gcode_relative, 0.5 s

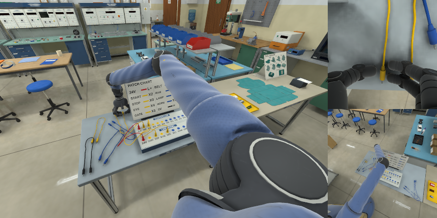R 991 -433 6, 11 -5 -99, 39 92 0, 21, tips 0 -23 158, 15 21 160, -15 21 160. Base. Head -44 38. Camera 120 -67 757, 56 -55 -62, -70 -71 0

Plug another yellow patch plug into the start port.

G91 G1 X-0.4 Y0.3 Z0.2 A0.0 B0.0 C0.0 S6.4
M100 (thumb) 0.0 6.8 0.0
M100 (index) 0.0 -9.5 0.0
M100 (middle) 0.0 -8.5 0.0
